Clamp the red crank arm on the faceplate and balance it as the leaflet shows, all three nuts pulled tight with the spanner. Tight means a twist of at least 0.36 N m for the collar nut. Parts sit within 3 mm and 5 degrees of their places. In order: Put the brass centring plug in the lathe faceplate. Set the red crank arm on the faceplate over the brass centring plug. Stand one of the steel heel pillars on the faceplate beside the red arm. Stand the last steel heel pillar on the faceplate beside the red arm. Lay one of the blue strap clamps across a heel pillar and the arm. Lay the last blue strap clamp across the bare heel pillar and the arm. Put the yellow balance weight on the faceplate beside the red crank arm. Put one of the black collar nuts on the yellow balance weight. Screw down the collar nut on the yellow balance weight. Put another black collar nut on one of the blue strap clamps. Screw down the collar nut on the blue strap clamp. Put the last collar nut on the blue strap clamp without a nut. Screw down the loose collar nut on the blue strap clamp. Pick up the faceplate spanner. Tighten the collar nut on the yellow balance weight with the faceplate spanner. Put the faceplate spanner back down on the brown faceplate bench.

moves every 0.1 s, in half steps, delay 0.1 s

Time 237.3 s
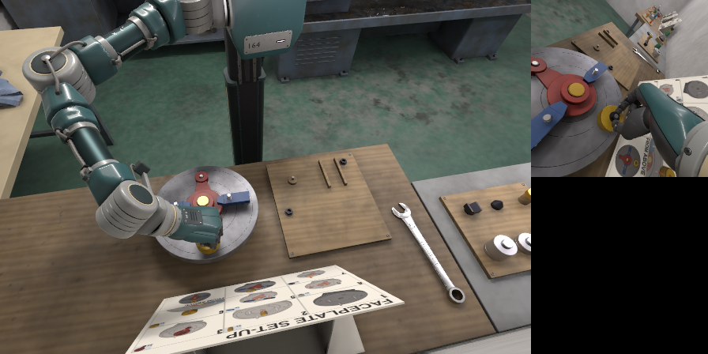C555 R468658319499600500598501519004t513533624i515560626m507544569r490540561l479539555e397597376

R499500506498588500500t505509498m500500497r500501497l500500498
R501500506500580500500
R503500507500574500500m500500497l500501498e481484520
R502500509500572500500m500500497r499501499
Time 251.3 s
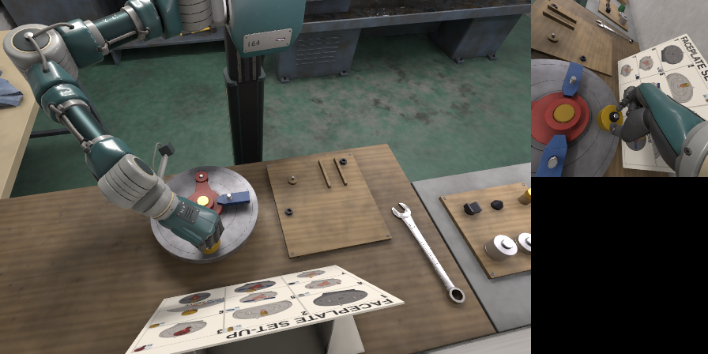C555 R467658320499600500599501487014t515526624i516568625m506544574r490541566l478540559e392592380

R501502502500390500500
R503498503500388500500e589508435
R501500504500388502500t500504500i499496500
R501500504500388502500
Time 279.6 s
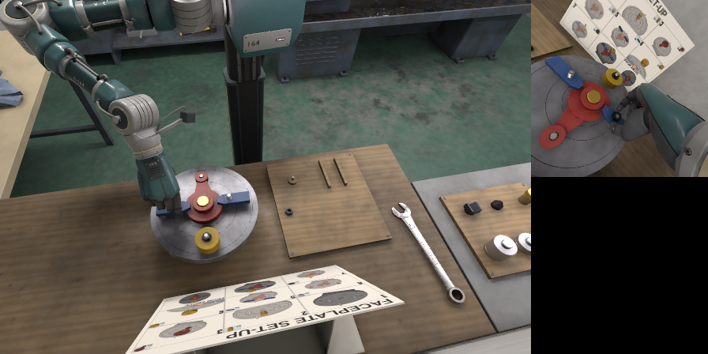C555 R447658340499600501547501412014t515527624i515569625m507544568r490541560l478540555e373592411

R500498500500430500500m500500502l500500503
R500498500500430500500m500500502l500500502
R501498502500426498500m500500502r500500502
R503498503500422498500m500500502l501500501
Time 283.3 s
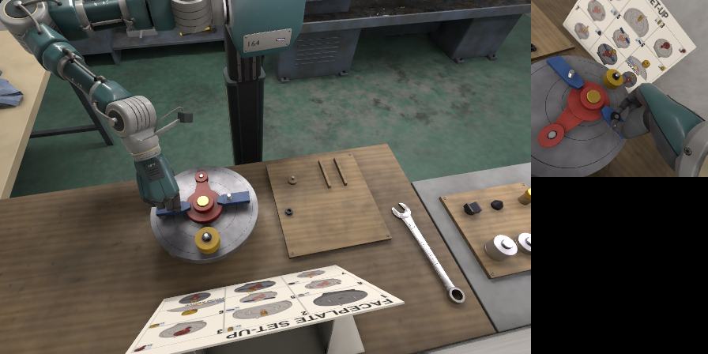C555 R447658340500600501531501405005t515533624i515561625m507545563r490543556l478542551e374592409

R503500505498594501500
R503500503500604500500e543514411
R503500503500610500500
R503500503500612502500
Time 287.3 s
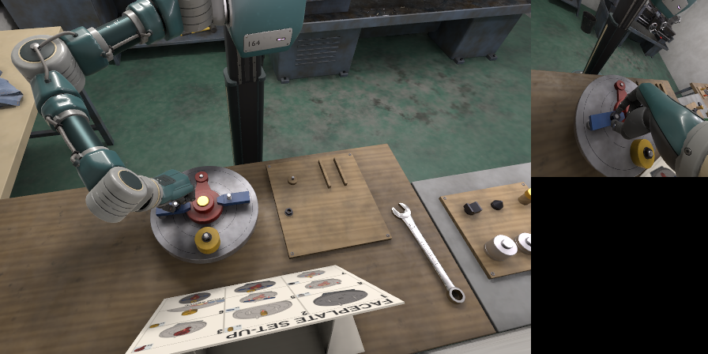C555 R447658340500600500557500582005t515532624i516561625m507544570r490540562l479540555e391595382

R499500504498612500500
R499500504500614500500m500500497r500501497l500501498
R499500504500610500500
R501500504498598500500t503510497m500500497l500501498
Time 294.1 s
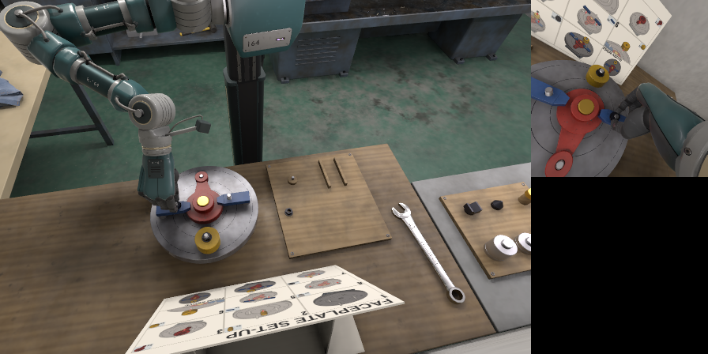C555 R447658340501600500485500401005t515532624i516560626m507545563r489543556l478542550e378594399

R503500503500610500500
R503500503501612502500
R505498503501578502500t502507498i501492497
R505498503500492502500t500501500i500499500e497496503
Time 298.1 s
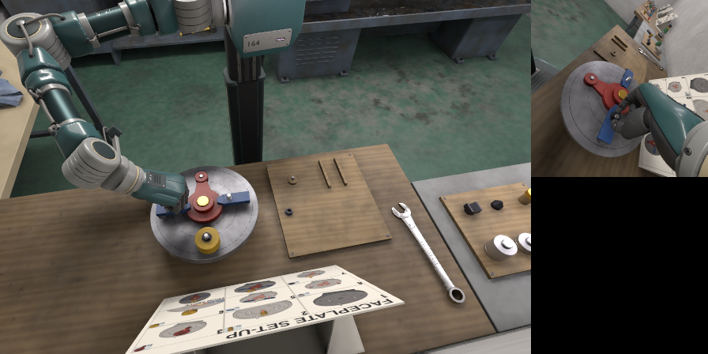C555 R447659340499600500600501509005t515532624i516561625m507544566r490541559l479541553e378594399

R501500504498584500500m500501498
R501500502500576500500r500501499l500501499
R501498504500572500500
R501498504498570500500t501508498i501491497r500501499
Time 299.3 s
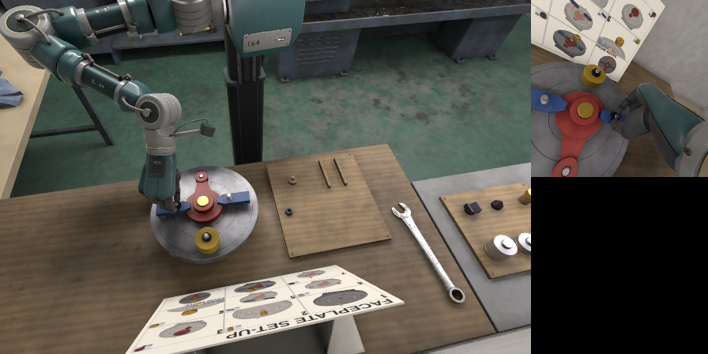C555 R447659340501600500474501404005t515532624i516561625m507545563r490542556l478542551e380595396

R503498503501612502500
R503496503501602504500t501508498i501493498
R503496505501528504500t501503499i501497499e520500476
R501496504501442502500t501500500i500501500
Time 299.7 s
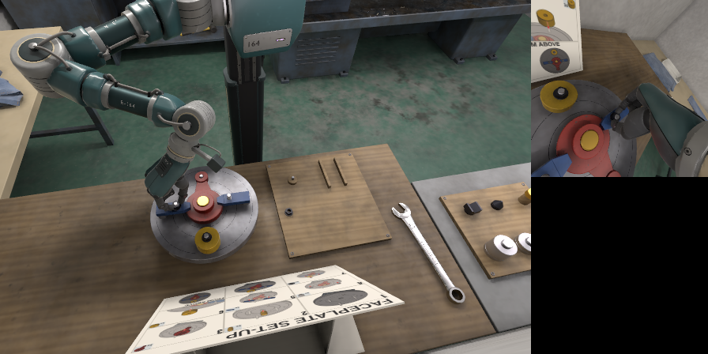C555 R447659340501600499418500443005t514532624i516560625m507545563r490542556l478542551e391598382

R499496506502398500500t501498500i500501500
R501496506500390500500t500498500i499502500
R503498503500390500500t500497500i500502500
R504498501500392500500t500497500i500502500
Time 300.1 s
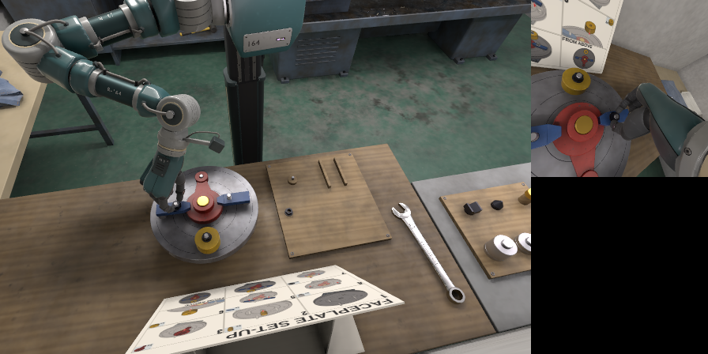C555 R447658340500600500463500407008t515530624i515563625m507545563r490542556l478542551e380595396

R503498503500402500500
R501498502499416498500i500501500m500500501r500500501l500500501
R501500502499422498500t500499500i500502500m500499505r500500503l500498504
R500500502500426498500m499498507r500499504l500499503
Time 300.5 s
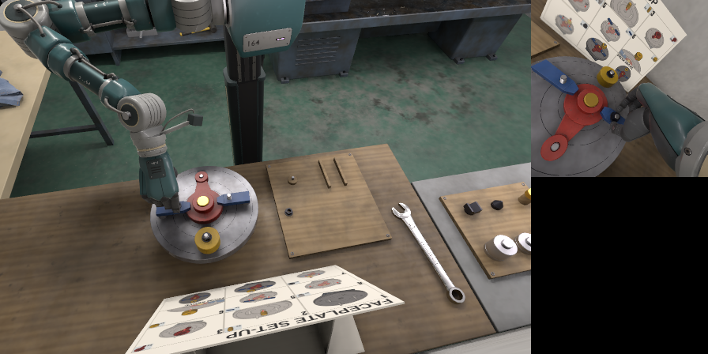C555 R447658340499600501534501406012t515528624i515565625m507545563r490542556l478542551e373592410

R502498500500430498500m499499507r500498506l501498505
R502498500499430498500r500499504l500500503
R502498500498428500500m500501504r500500504l500500503
R501498502500424500500m500500502r500500502l500500502
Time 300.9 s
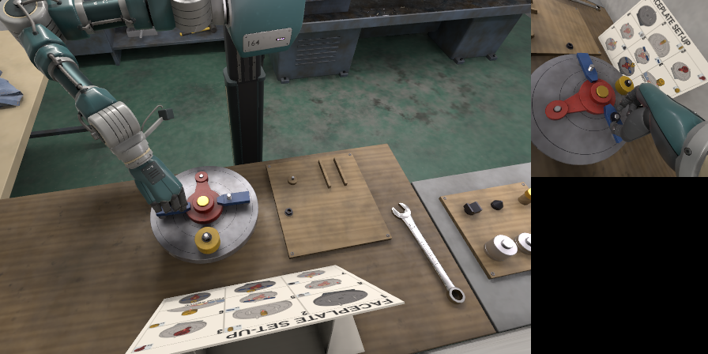C555 R447658340500600500578500437012t515527624i515567625m506543571r490541562l478540556e373591412

R503498503500420498500m500500502r500500502
R503498503500408498500r500500502
R503498503500396500500l501500501
R503500503500390500500r500499501e547508414
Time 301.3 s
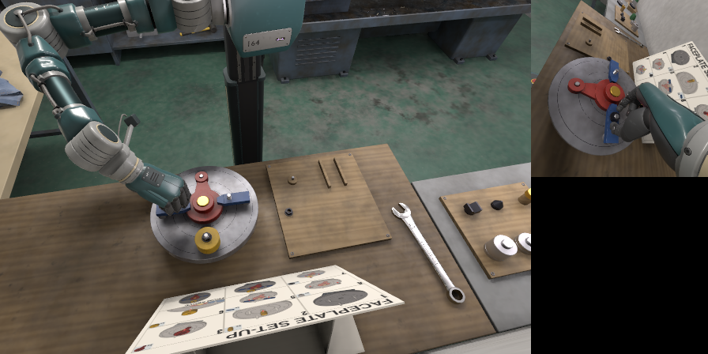C555 R447658340500600500600500493013t515527624i515567625m506543573r490541565l478540558e376593403

R503500503500388500500
R501496502500386502500l500499501
R501500504500386502500e563502422
R501500504500388502500t500503500i500496500
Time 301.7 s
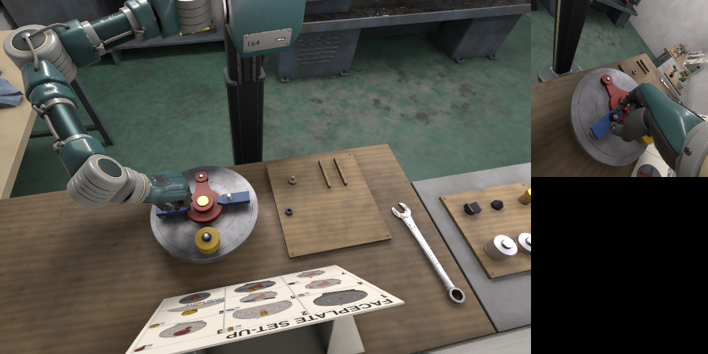C555 R447658340501600500573500569013t515527624i515567625m506543574r490540566l479539559e387595386

R500500502499392504500
R500502502501426504500i500496500
R500500502501470502500t500503500i500496500
R497500503500494502500i500496500
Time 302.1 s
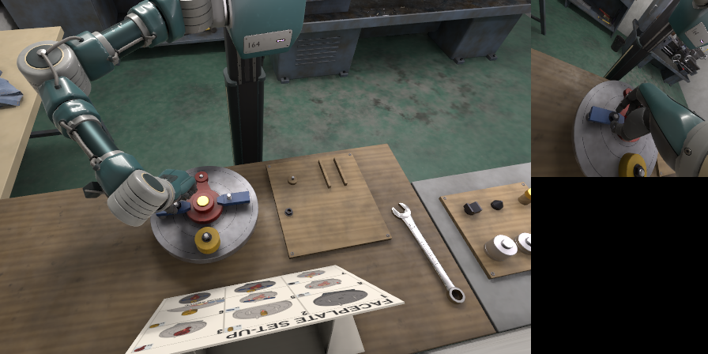C555 R448658340501600501507499600008t515530624i516563625m506543574r490540566l479539560e398596374

Rt500503501i499500500
R501500502500502502500t500501500i500497499
R501500502500536502500t501505498i501493498m500500499r500501498l500501498
R501500502500582500500t502509497i502489497m500500497r500500497l501500497
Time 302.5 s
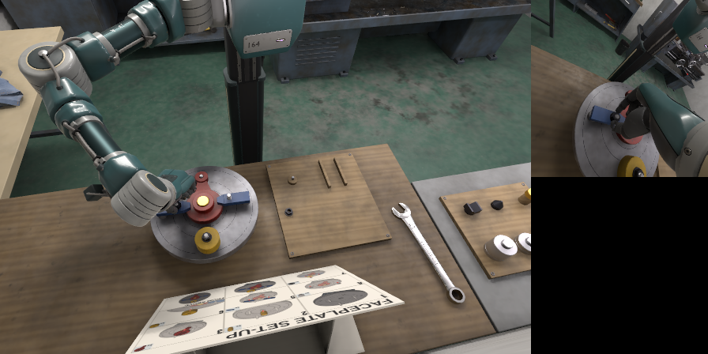C555 R447659340500600500510500600006t515531625i515562625m506543574r490540566l479539560e397596375

R499498504498606500500t502510497i502488496l501500497e447496551
R499498504498612500500t503511497m500500497r500500497l501501497
R500498502500614500500i501490497m500500497r500500497l501500497
R501498502500614500500m500500497r500500497l500500498
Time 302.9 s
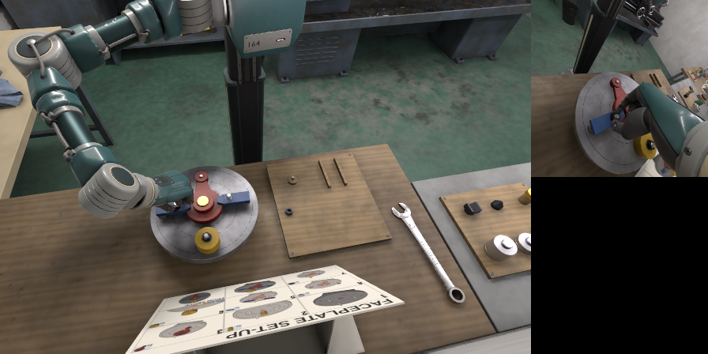C555 R447659340500600500569500572004t514532624i516560625m506543571r491540563l479539556e388595385

R501498502498612500500m500500497r500500497l500500498
R500498502498612500500
R500498502499602498500m500500497r499501497l500501498
R500498502499588498500
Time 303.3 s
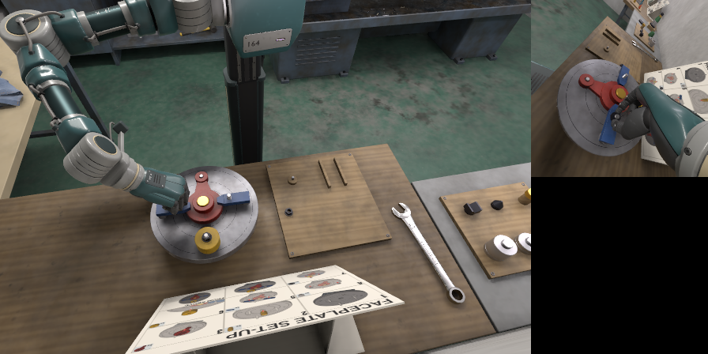C555 R447659340499600501600501497003t514533623i516560625m506543567r491540559l479540554e377593402

R501498502498578500500m500500497l500501498
R501498502498574501500
R501498504498572500500t502509498m500501498r500501499l500501499
R501498504498570500500
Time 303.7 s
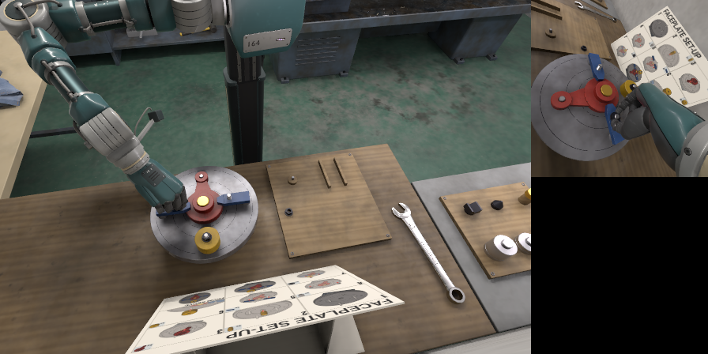C555 R447659340499600501580501440003t515533623i516560625m507544564r490541557l478541552e373592411

R501498504500572500500
R501498502500574500500m500501500r500502499
R503498503500576500500
R503498503500582500500
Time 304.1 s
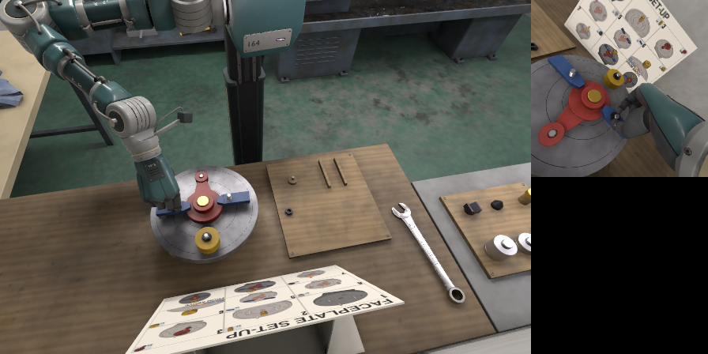C555 R447659340500600501538500408004t515533624i515561625m507545563r490542556l478542551e373591411

R501498502500594502500
R501498502500602502500e543512411
R503500503500608500500
R501498502500612502500
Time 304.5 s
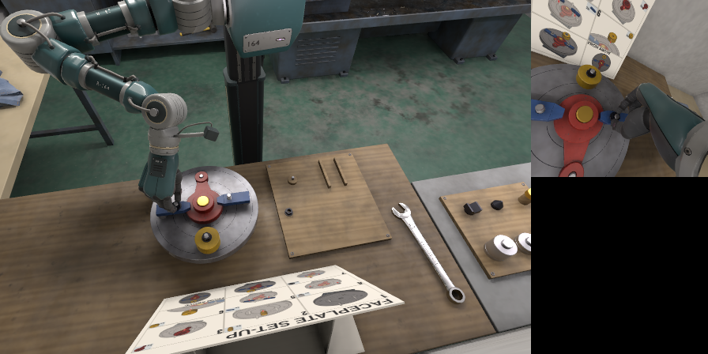C555 R447659340501600500472500404004t515533624i516560625m507545563r490543556l478542551e379595398

R501500502501612502500e572518410
R503498503501562502500t501505499i501495499
R503496503501474502500t500501500i500501500
R501496504502412500500t501499500i500501500
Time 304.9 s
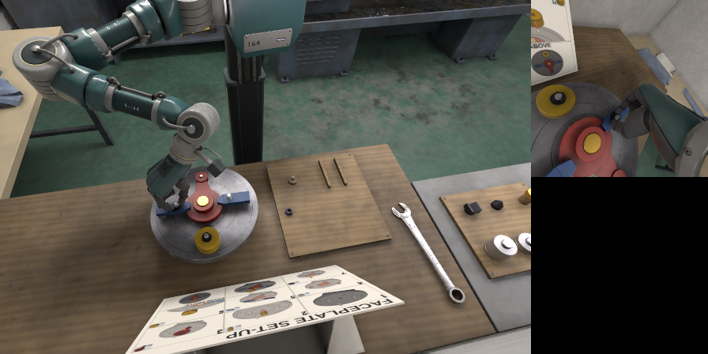C555 R447659339500600499417500444005t514533624i516560625m507545563r490543556l478542551e391597382

R499498506502390500500t501498500i500501500
R501498504500388500500t500498500i500501500
R503498503500390500500t500498500i500502500
R503500503500398500500t500497500i500504499m500498503r500498504l501498502
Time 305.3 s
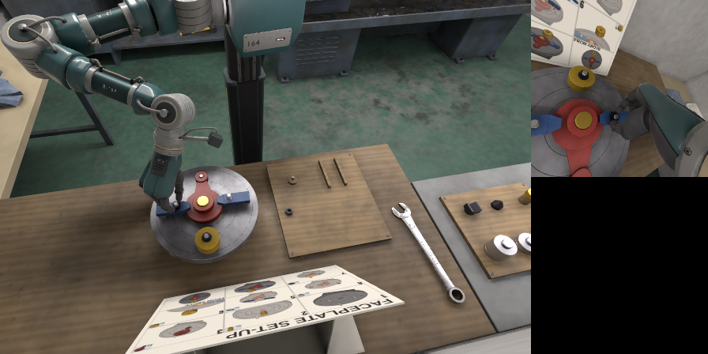C555 R447658340500600500485500401009t515530624i515563626m507545563r490543556l478542551e376593403

R503500503500410498500t500497500m500499504l501497503
R501498502500420498500m500499507r500498507l500498505
R501498502499426498500
R502498500499428496500t500499500m500500503r500500504l501499503
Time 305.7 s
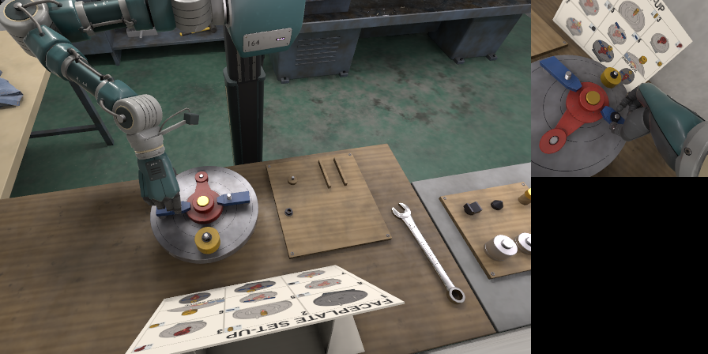C555 R447658340498600501548501413013t515527624i515567625m507544569r490540562l478539555e373591412

R500498500500430498500m500500502r500500502l501500502
R500496500500430498500m500500502r500500502
R502498500500426498500r500500502l500500501
R504498501499422498500i500500501m500500502l500500501
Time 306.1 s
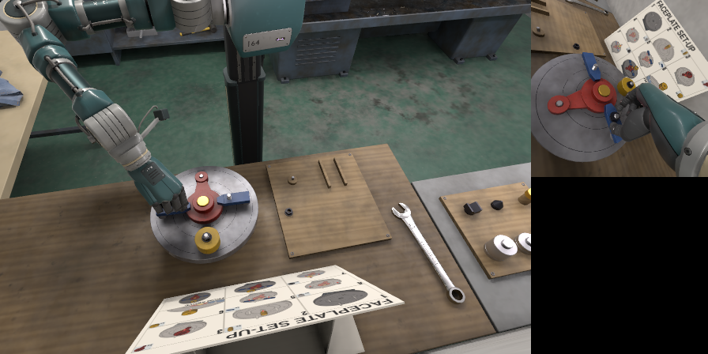C555 R447658340499600501582501443014t515526624i515567625m507543571r490540565l479539558e373591411

R503498503498414500500m500500502l500500501
R503498503500400500500e530510431
R503498503500392500500
R502498500500388500500l500500501e551506415
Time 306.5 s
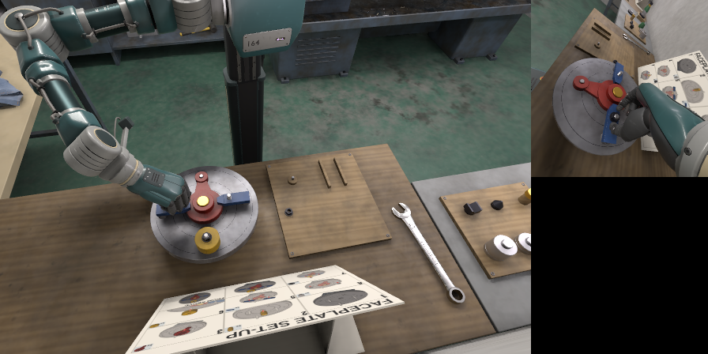C555 R447658340500600500600500505014t515526624i515568626m507543573r490540566l479539559e378593400

R501500504502388500500
R501496502500388502500
R501500504500388502500t500505500i500493500
R501502504500388502500e562500436
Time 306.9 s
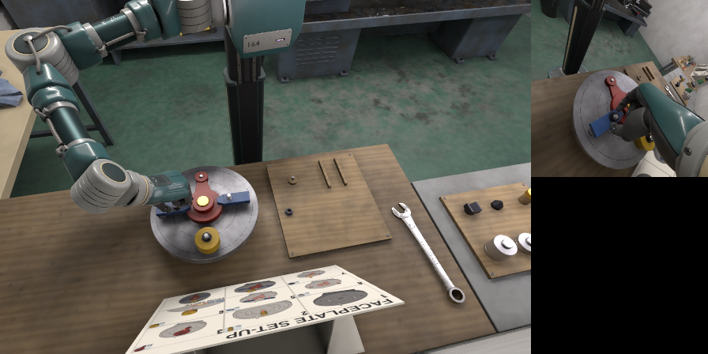C555 R447658340501600499555500583014t515526624i515567626m507543574r490540566l478539560e392596380

R501502502500408502500t500505500i500493499
R500500502499452504500t500504500i501493500
Rt500504500i500498499
Rt500501500i500497499
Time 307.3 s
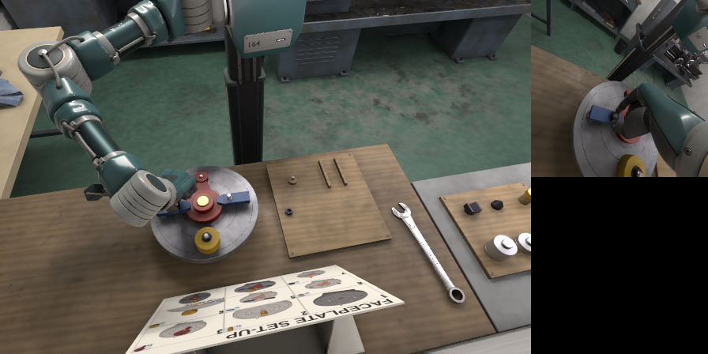C555 R448658340501600500507500600006t515531625i515561626m507543574r490540566l478539560e398595375

Rt501506498i501493497m500500499r500500499l500501499
Rt502510497i502489497m500500497r500500497l501500497
R501498502500504500500t502511496i502487496l501501497
R501498502500540500500t502511497m500500497r500500497
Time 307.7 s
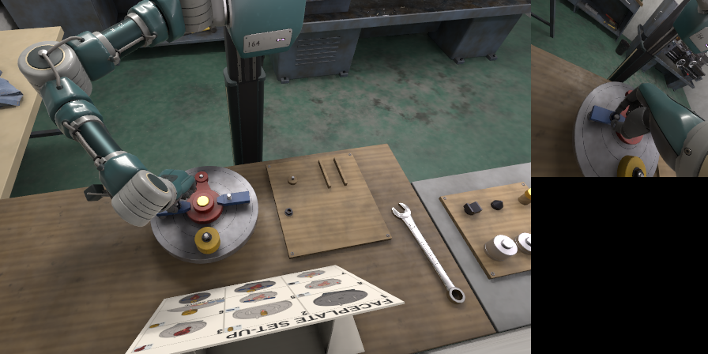C555 R447659340500600500507500600004t514533624i516560626m507544572r490541564l479539558e398595374

R501498502500582500500m500500497r500500497l501501497
R500498502500604500500m500500497
R500498502498608500500m500500497r500500497l500500498e443490561
R501498502498610500500m500500497r500500497l500500498
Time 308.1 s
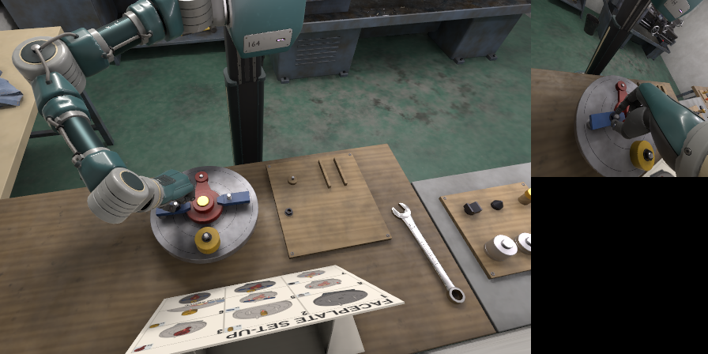C555 R447659340500600500553500585004t514533624i516560626m507544569r490540561l479540555e392596381

R501498502500610500500
R500498502500610500500t503511497m500500497r500501497l500501498
R501498502498608500500
R501498504498600500500
